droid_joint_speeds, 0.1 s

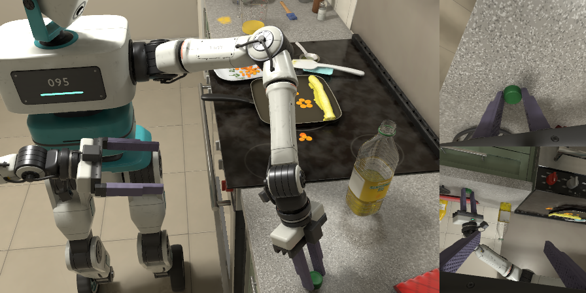R joints 67 20 -77 114 83 -26 -12, 330 217 185, -7 97 -22, -100 -8 0, 128. L joints -52 125 22 82 -85 48 -118, 547 548 19, 29 27 -92, -66 75 1, 36. Torso joints 381. Camera 1008 300 839, -74 7 -67, 10 99 -1

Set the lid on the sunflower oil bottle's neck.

[0.00, 0.01, 0.00, 0.02, -0.03, 0.00, 0.03, 0.00, 0.49, -0.13, -0.13, 0.31, -0.08, 0.26, 0.04, 0.80, 0.000]
